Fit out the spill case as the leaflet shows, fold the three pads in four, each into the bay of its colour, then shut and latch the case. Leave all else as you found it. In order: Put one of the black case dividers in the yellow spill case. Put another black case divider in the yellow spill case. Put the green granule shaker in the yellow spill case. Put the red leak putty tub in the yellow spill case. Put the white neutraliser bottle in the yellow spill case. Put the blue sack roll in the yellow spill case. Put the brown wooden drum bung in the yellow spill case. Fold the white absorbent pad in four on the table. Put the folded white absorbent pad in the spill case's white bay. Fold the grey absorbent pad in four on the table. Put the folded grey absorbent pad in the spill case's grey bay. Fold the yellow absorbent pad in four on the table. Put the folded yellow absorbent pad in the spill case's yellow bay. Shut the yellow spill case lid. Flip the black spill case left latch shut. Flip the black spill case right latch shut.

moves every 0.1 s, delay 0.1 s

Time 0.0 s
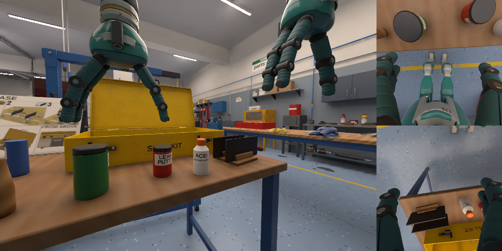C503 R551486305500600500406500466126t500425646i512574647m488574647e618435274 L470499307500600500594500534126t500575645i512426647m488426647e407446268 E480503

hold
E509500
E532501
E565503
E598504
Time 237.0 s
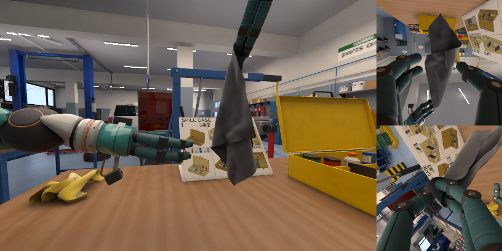C503 R533457328494568573464567435000t500493645i512501646m488503647e599445253 L496515318594517531469500595055t500537646i512464647m488465647e374495268 E512503

hold
hold
hold
hold
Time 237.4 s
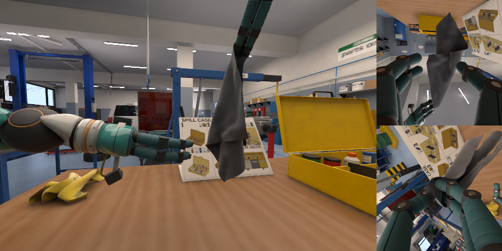C503 R533457328494568573464567435000t500493645i512501646m488503647e599445253 L496515318594517531469500595055t500537646i512464647m488465647e374495268 E512503

hold
hold
hold
hold
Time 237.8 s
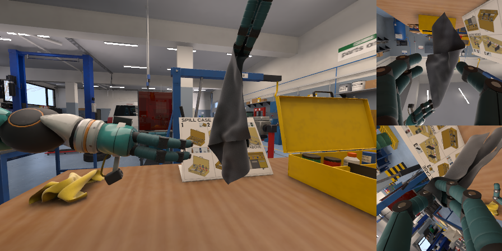C503 R533457328494568573464567435000t500493645i512501646m488503647e599445253 L496515318594517531469500595055t500537646i512464647m488465647e374495268 E512503

hold
hold
hold
hold
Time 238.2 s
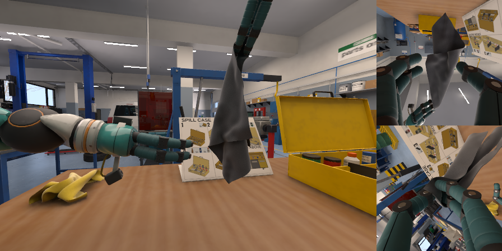C503 R533457328494568573464567435000t500493645i512501646m488503647e599445253 L496515318594517531469500595055t500537646i512464647m488465647e374495268 E512503

hold
hold
hold
hold
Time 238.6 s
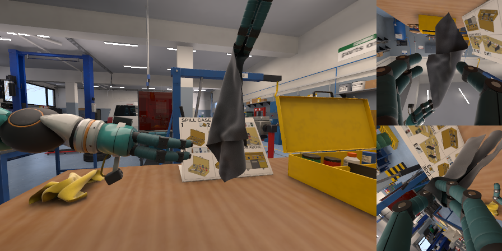C503 R533457328494568573464567435000t500493645i512501646m488503647e599445253 L496515318594517531469500595055t500537646i512464647m488465647e374495268 E512503

hold
hold
hold
hold
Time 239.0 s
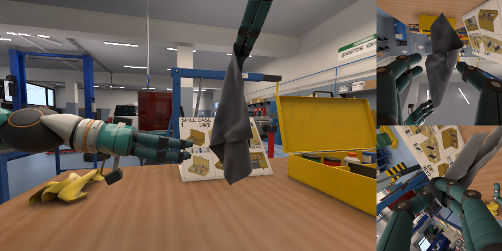C503 R533457328494568573464567435000t500493645i512501646m488503647e599445253 L496515318594517531469500595055t500537646i512464647m488465647e374495268 E512503

hold
hold
hold
hold
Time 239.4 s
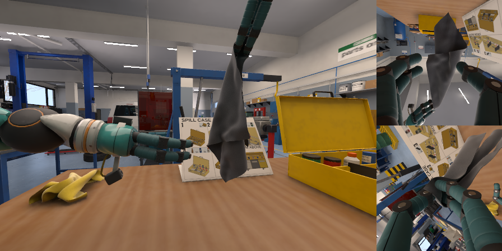C503 R533457328494568573464567435000t500493645i512501646m488503647e599445253 L496515318594517531469500595055t500537646i512464647m488465647e374495268 E512503

hold
hold
hold
hold
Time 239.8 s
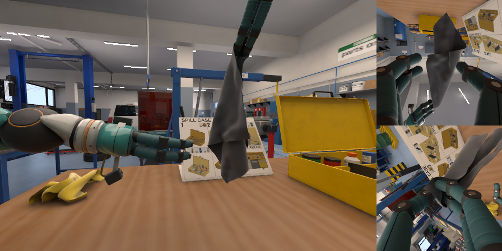C503 R533457328494568573464567435000t500493645i512501646m488503647e599445253 L496515318594517531469500595055t500537646i512464647m488465647e374495268 E512503

hold
hold
hold
hold
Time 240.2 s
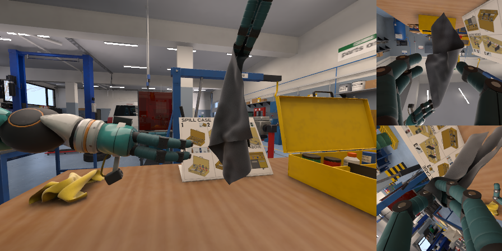C503 R533457328494568573464567435000t500493645i512501646m488503647e599445253 L496515318594517531469500595055t500537646i512464647m488465647e374495268 E512503

hold
hold
hold
hold
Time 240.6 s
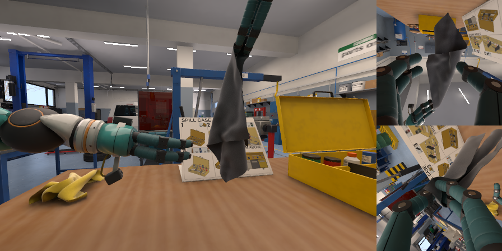C503 R533457328494568573464567435000t500493645i512501646m488503647e599445253 L496515318594517531469500595055t500537646i512464647m488465647e374495268 E512503

hold
hold
hold
hold
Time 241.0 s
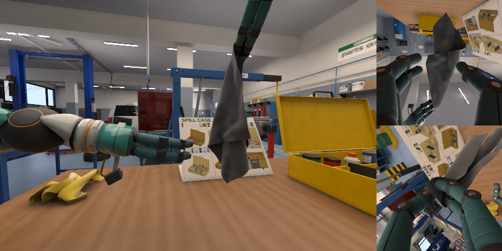C503 R533457328494568573464567435000t500493645i512501646m488503647e599445253 L496515318594517531469500595055t500537646i512464647m488465647e374495268 E512503

hold
hold
Lt500499500i500501500m500501500
R499501501500503501500 L501500500500499500500t500497500i500502500m500502500
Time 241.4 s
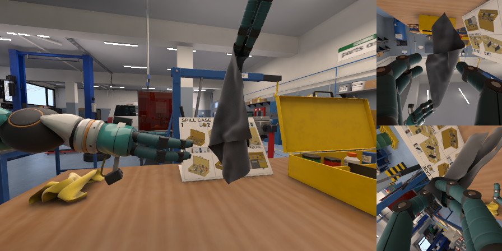C503 R533457328494568573464567435000t500493645i512501646m488503647e599445253 L496515318594517531469500595055t500537646i512464647m488465647e374495268 E512503

R498502502501505502500 L502500501500498499500t500492498i500505499m500506499
R496502504501507503500 L503499500501497499500t500497500i500502500m500502500
R496503505501509504500 L502499500501495499500t500501500e507460513
R496502506501510504500 L499498503501493499500
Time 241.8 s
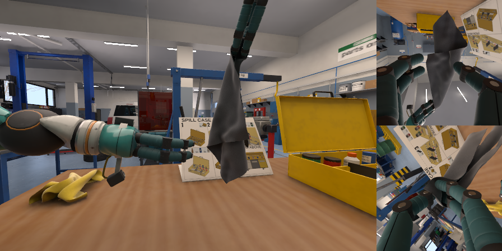C503 R532458330498567574456566439000t500493645i512501646m488503647e597445254 L497515318593516534465500594047t500532645i512467646m488468647e375489270 E512503

R495502506501510504500 L499500503500493500500m500499500
R495502506502511505500 L501501502500494500500
R496503505502511504500 L501500502501495499500
R495503505501510504500 L501500501501494499500
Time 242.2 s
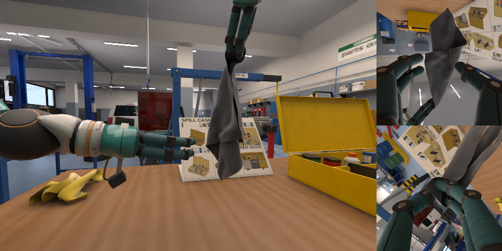C503 R530459332506565576442564449000t500493645i512502646m488503647e592444257 L497515319589515543456500590050t500534645i512467647m488467647e378478274 E512503

R494502506501510504500 L501500501500494499500
R495502506502510504500 L502500501500494500500
R495502505502510504500 L502500501501494500500
R495503505501510504500 L502500501501495499500
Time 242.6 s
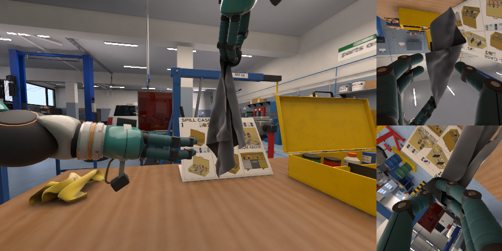C503 R528460335513564576432561460000t500493645i512502646m488503647e587444260 L497515320585513551448499586050t500534645i512467647m488467647e380477276 E512503

R495502506501510504500 L501500501500495499500
R495502506501510505500 L501500501500494499500
R495502505502510505500 L502499501501494499500
R495502506502510504500e486497504 L503500501501494499500e509499508
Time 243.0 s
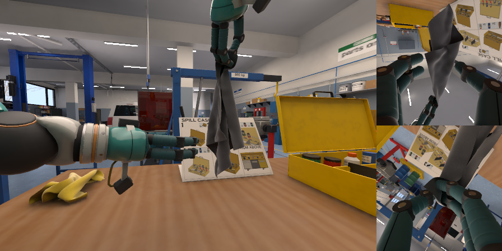C503 R526461337520564574422556473000t500493645i512502646m488503647e581444263 L498515321580512558441500581050t500534645i512467647m488467647e382477278 E512503

R495502506501510504500 L502500501500494499500
R495502505501510504500 L501499501500494499500
R495503505501510504500 L501500501501494500500
R495502506501510504500 L502500501501494500500
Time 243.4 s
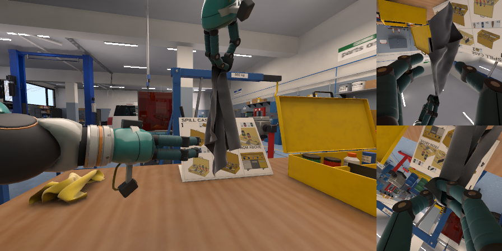C503 R525462339527564572416552485000t500493645i512502646m488503647e574443265 L498515322575510565435500576050t500534645i512467647m488467647e385478281 E512503

R497502506502510504500 L502500502500494499500
R496502506502510504500 L502499502501495499500
R495502506501510504500 L502499501501495499500
R494502506501510504500 L501499501501494499500
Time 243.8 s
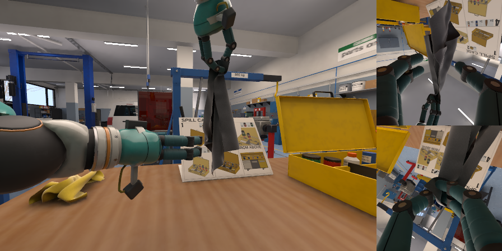C503 R523463342534565568411546501000t500493645i512502646m488503647e567444267 L499514323569509572428499569050t500534645i512467647m488467647e389480284 E512503

R495502506502510504500 L502499501500494499500
R496502505502509504500 L502499501500494499500
R497502504501508504500 L501499500501495500500
R497502503501506503500 L501500500500497500500
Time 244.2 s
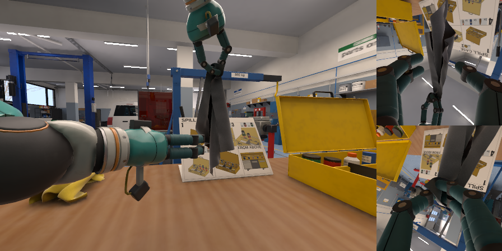C503 R521464345540566564410540515000t500493645i512502646m488503647e559445269 L499514323562507578422500563050t500534645i512467647m488467647e393482287 E512503

R497501502501504502500 L500500501500498499500
R498501501500502501500
L500500500500499500500
hold
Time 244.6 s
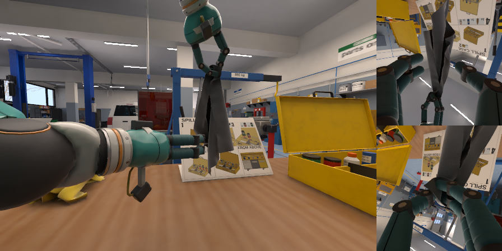C503 R520465346542567562410538520000t500493645i512502646m488503647e556445269 L499514323560507579420500560050t500534645i512467647m488467647e394484288 E512503

hold
hold
hold
hold
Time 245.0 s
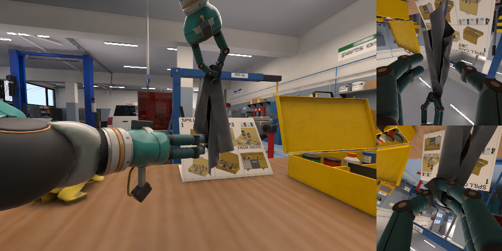C503 R520465346542567562410538520000t500493645i512502646m488503647e556445269 L499514323560507580420500560050t500534645i512467647m488467647e395484288 E512503

hold
hold
hold
hold
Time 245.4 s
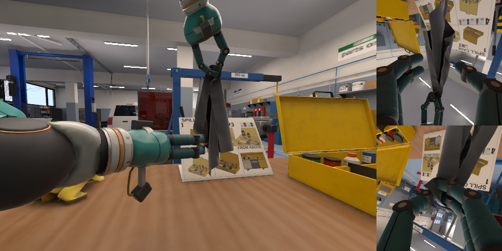C503 R520465346542567562410538520000t500493645i512502646m488503647e556445269 L499514323560507580420500560050t500534645i512467647m488467647e395484288 E512503

hold
hold
hold
hold
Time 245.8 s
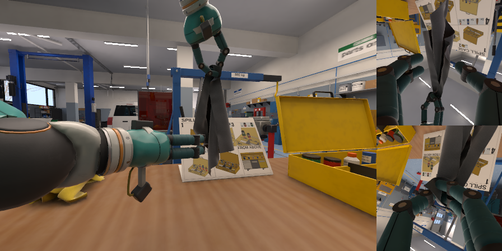C503 R520465346542567562410538520000t500493645i512502646m488503647e556445269 L499514323560507580420500560050t500534645i512467647m488467647e395484288 E512503

hold
hold
L501499505t500498500i500502500m500503500
L501498510m500502500
L502496515t500493499i500505499m500506499
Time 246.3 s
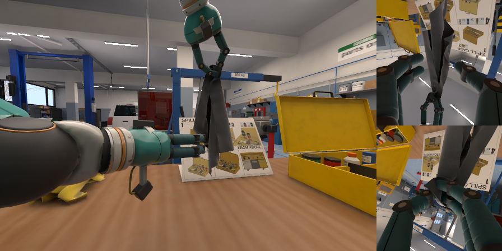C503 R520465346542567562410538520000t500493645i512502646m488503647e556445269 L499514325560507580420500560049t500534645i512467647m488468647e395483288 E512503

L502496518t500498500i500501500m500502500
L503496520t500493499i500506499m500506499e502493502
L504496520t500500501i500501500m500500501e504493503
L507497519m500499500e506496504
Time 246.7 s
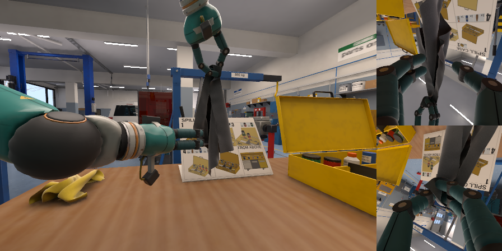C503 R520465346542567562410538520000t500493645i512502646m488503647e556445269 L500512332560507580420500560041t500529645i512470646m488472646e395481288 E512503

L509498517501501500500e508498505
L510499515t500501500m500499500
L509499514500500500500
L509498513
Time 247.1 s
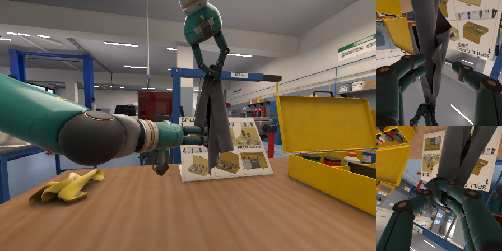C503 R520465346542567562410538520000t500493645i512502646m488503647e556445269 L505511340561506579421500561041t500530646i512471646m488471647e399480290 E512503

L508499511
L506499508
L504499506
L502500504
